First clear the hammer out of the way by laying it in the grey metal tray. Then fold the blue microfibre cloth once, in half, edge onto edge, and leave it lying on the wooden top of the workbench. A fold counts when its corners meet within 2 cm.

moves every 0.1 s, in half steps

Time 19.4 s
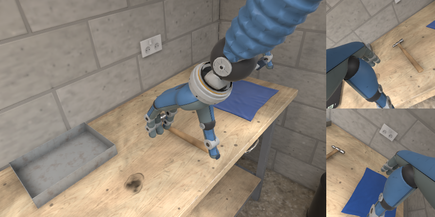C534 R579603480500600500429500570154t526483696i537667699m507668700r478668694e669468402 L506614377500600500571500430153t526517696i537333698m507332700r478331694e577464300

R503498500 L503496500
R504502499 L503502500
R503514500e489528509 L503514500e490526510
R504534499e490546510 L504534499e490544510
R504554499e489564511 L504552499e489562511
R504568499e486572514 L504566499e485570513
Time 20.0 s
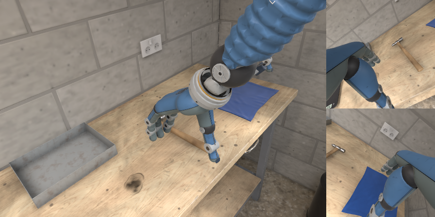C534 R579607480500600500429500570154t526483696i537667699m507668700r478668694e669473402 L506619377500600500571500430153t526517696i537333698m507332700r478331694e577468301

R503566500e486572514 L503564500e485570513
R503560500e487570513 L503560500e487568513
R503554500e490568510 L503554500e490566510
R504548501e493566507 L503548500e493564507
R506538500e493560504 L503536500e497556503
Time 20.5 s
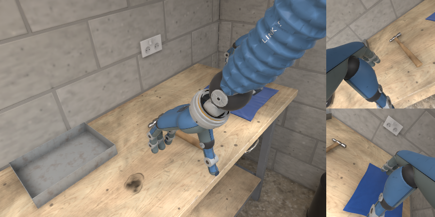C534 R579620480500600500429500570154t526483696i537667699m507668700r478668694e668484402 L506631377500600500571500430153t526517696i537333698m507332700r478331694e576480301

Le497540503
R503508500
hold
hold
hold
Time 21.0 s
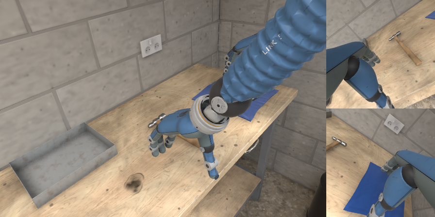C534 R579622480500600500429500570154t526483696i537667699m507668700r478668694e669488402 L506634377500600500571500430153t526517696i537333698m507332700r478331694e577484300

L502500510500506500500t500499500i500501500m500502500r500502500
L499500524500512500500t500491502i500510501m500510500r500510500
L496500544500524500500t500489502i500512501m500512500r500512500
L493502562501532501500t500484501i500513500m500512500r500512500
L490502579501542501500t500488500i500512500m500512500r500512500
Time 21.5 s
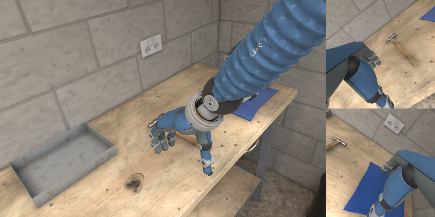C534 R579623480500600500429500570154t526483696i537667699m507668700r478668694e669488402 L506635381501600499566499425138t527508698i537345700m507343700r478342694e571487298

L487502588501546501500t500491499i500512500m500512500r500512500
L486502592503548500500t500489500i500513500m500512500r500512500
L485502594504548501500t500488500i500512500m500512500r500512500
L485502594506548500500t500488500i500512500m500512500r500512500e379602481
L485502594507548501500t500490500i500512500m500512500r500512500
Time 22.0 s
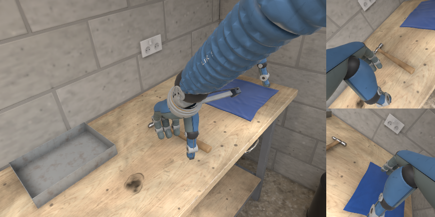C534 R579623480500600500429500570154t526483696i537667699m507668700r478668694e669488401 L503636400500600497536497407096t527487698i537366700m507364700r478363694e551500294

L485502594508548500500t500490500i500512500m500512500r500512500
L485502594508548500500t500490500i500512500m500512500r500512500
L485502591508548500500t500491500i500510500m500512500r500512500
L483502592508548500500t500491500i500505500m500505500r500505500
L485504591507546501500t500491500i500503500m500505500r500505500
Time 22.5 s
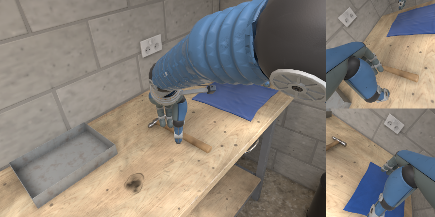C534 R579623480500600500429500570154t526483696i537667699m507668700r478668694e669488401 L499637418501600498503498400064t527472698i537383700m507382700r478381694e533521296

L485504594507546501500t500496499i500504499
L486504595506546500500t500499500i500501500
L487504594506548500500t500496500i500503500
L489508586506544500500t501487498i500506499m500503499
L493510576506538500500t500498500i500501500m500501500
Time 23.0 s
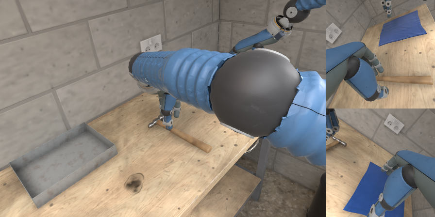C534 R579623480500600501429500570154t526483696i537667699m507668700r478668694e669488401 L495638436501600499470500404051t527463698i537388699m507385699r478384694e527544314

L494514567504532501500t499503500i500497500m500499500
L497522552504526501500i500495501
L499530541503520503500m500499500
L502536532501516501500
L505538527501514501500
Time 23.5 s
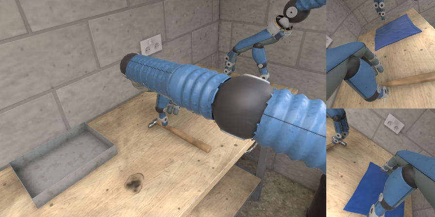C534 R579623480500600500429500570154t526483696i537667699m507668700r478668694e669488401 L493642446501600501454502411056t526466698i537385700m507384699r478384694e532562332

L507538518
L509538508500506503500
L508528500
L510514496
L510504493499500501500
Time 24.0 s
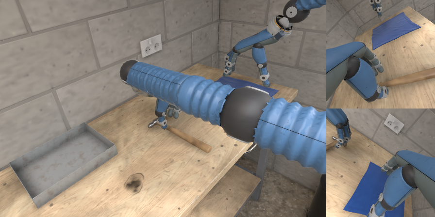C534 R579623481500600500429500570154t526483696i537667699m507668700r478668694e669488401 L492650450501600502449502414056t526466698i537384700m507384699r478384694e537573342

hold
hold
hold
L514496488
hold
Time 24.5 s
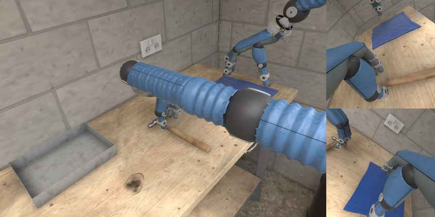C534 R579623481500600500429500570154t526483696i537667699m507668700r478668694e669488401 L492650451501600501449502414056t526466698i537384700m507384699r478384694e540575345

hold
L515510484t500498500i500502500m500503500r500502500
L519524480t500496500m500501500
L518536478t500498500i500502500m500502500
L514536483t500496500i500503500
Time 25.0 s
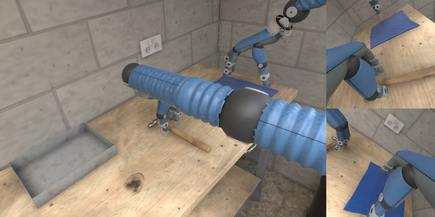C534 R579623481500600500429500570154t526483696i537667699m507668700r478668694e669488401 L493654449501600500449501414051t526463698i537386700m507386699r478385694e536572340

L510534487t500501500i501500500m500499500
L510532493i500499500m500501500
L508524494i500499500
Lm500501500
hold
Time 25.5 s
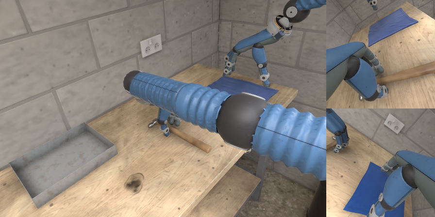C534 R579623480500600500429500570154t526483696i537667699m507668700r478668694e669488401 L494659449501600501449501414051t527464697i537386700m507387699r478386694e535574339

hold
Lt499500501
hold
Lt499498501i500504500m500504500r500504500
Lt500495500i500505500r500505500
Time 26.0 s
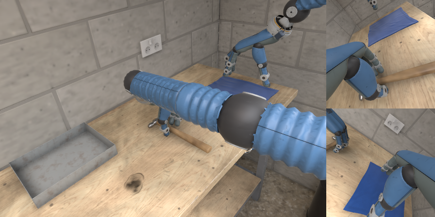C534 R579623480500600500429500570154t526483696i537667699m507668700r478668694e669488401 L494659449501600500449501414050t527463698i537387700m507387699r478386694e536574340

Li500505500m500505500r500505500
Lt500494500i500505500m500504500r500505500
Li500505500m500504500r500505500
Lt499494499i500505500m500504500r500501500
L510506496t499492499i500505500m500504500r500499500
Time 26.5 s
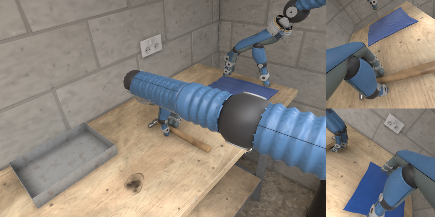C534 R579623480500600500429500570154t526483696i537667699m507668700r478668694e669488401 L493659448501600500449500414039t527461699i537396700m507395699r478392694e536574340

Li500505500m500504500
Li500505500m500504500
Lt500494500i500505500m500504500
Lt500494500i500505500m499500500
Lt500493500i500505500m500499500
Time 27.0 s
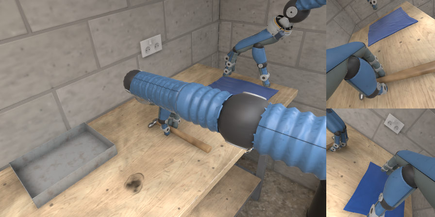C534 R579623480500600500429500570154t526483696i537667699m507668700r478668694e669488401 L493659448501600500449500414030t527457699i537403700m507399700r478391694e536574340

Lt500492499i500505500
Lt500491499i500505500
Lt500491499i500500499
L511506494t500496499
Lt501489497i500507498m500503499r500502499
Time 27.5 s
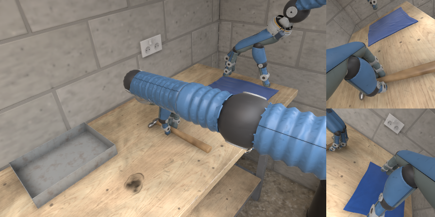C534 R579623480500600500429500570154t526483696i537667699m507668700r478668694e669488401 L493659448500600500449500414024t526452699i537406699m507398700r478391694e536574340

Lt501482495i500513497m500505498r500503499
Lt503475492i499516495m500507497r500504499
Lm500506498
Li499514495
Lt503476493
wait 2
L508492494
L508478494
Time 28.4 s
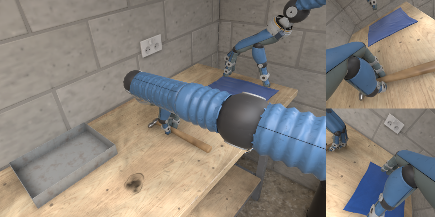C534 R579623480500600500429500570154t526483696i537667699m507668700r478668694e669488401 L493659448501600500449501414020t526450698i537408700m507400699r478393693e535574339

L507460493
L504442493
L504436490
L507448490
L508468491
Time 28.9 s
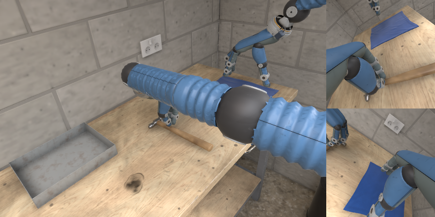C534 R579623480500600500429500570154t526483696i537667699m507668700r478668694e669488401 L493650448501600501449501414000t527434694i537416697m507405697r478395693e534568337

L507486493t502491497i500507498m500502500r500501500
Lt500510504i500496502m500499502r500502501
Lt500508504i500498502m500501502r500503501
Lt500506504i500500502m500502502r500504501
Lt500499502i500503501m500504501r500505500
